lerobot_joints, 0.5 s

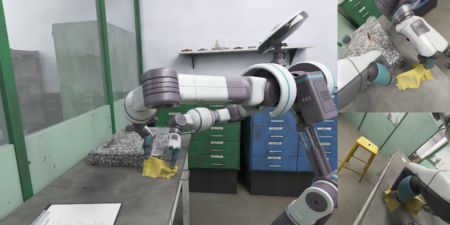R joints 88 -4 -87 86 99 -54 -60, 428 422 889, -3 27 -96, -70 68 21, 0, tips 21 47 154, 26 66 156, 9 56 79. L joints 20 97 -15 112 103 -52 -32, 521 515 939, -19 18 -97, -66 71 26, 0, tips 22 -53 154, 25 -73 156, 9 -56 79. Torso joints 474. Camera -533 1104 1401, 80 -56 -19, -58 -81 -4
{"right_j1.pos": 88.1, "right_j2.pos": -3.9, "right_j3.pos": -86.9, "right_j4.pos": 86.4, "right_j5.pos": 98.7, "right_j6.pos": -54.4, "right_j7.pos": -60.2, "right_grip.pos": 0, "right_thumb_x.pos": 21.3, "right_thumb_y.pos": 47.3, "right_thumb_z.pos": 153.7, "right_index_x.pos": 25.8, "right_index_y.pos": 66.1, "right_index_z.pos": 155.5, "right_middle_x.pos": 8.7, "right_middle_y.pos": 55.5, "right_middle_z.pos": 78.7, "left_j1.pos": 20.4, "left_j2.pos": 97.5, "left_j3.pos": -14.6, "left_j4.pos": 111.9, "left_j5.pos": 103.0, "left_j6.pos": -51.7, "left_j7.pos": -31.8, "left_grip.pos": 0, "left_thumb_x.pos": 21.6, "left_thumb_y.pos": -53.0, "left_thumb_z.pos": 154.3, "left_index_x.pos": 24.5, "left_index_y.pos": -72.6, "left_index_z.pos": 156.3, "left_middle_x.pos": 9.0, "left_middle_y.pos": -55.8, "left_middle_z.pos": 78.6, "t1.pos": 473.6}

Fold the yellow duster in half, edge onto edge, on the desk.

{"right_j1.pos": 91.3, "right_j2.pos": -6.3, "right_j3.pos": -88.8, "right_j4.pos": 85.4, "right_j5.pos": 96.0, "right_j6.pos": -54.4, "right_j7.pos": -55.4, "right_grip.pos": 0, "right_thumb_x.pos": 22.2, "right_thumb_y.pos": 61.3, "right_thumb_z.pos": 149.5, "right_index_x.pos": 26.9, "right_index_y.pos": 51.0, "right_index_z.pos": 150.0, "right_middle_x.pos": 8.7, "right_middle_y.pos": 55.3, "right_middle_z.pos": 78.9, "left_j1.pos": 25.6, "left_j2.pos": 100.3, "left_j3.pos": -23.1, "left_j4.pos": 110.7, "left_j5.pos": 110.8, "left_j6.pos": -44.7, "left_j7.pos": -39.6, "left_grip.pos": 0, "left_thumb_x.pos": 22.2, "left_thumb_y.pos": -67.9, "left_thumb_z.pos": 149.5, "left_index_x.pos": 26.0, "left_index_y.pos": -56.4, "left_index_z.pos": 151.2, "left_middle_x.pos": 9.0, "left_middle_y.pos": -55.8, "left_middle_z.pos": 78.5, "t1.pos": 472.1}
